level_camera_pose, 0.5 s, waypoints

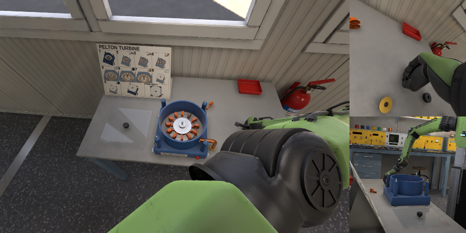R 384 729 378, 0 100 0, 53 0 85, 12, tips 15 32 124, 24 58 125, 6 60 125, -11 43 56. Base. Head -37 57. Camera 747, 0 84 54, 100 0 0
R596682345500600500553500585012t500500500i500500500m500500500r500500500 B500500500 E500500

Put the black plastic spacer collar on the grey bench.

R596683345500600500553500585000t502513496i497491497m500495497
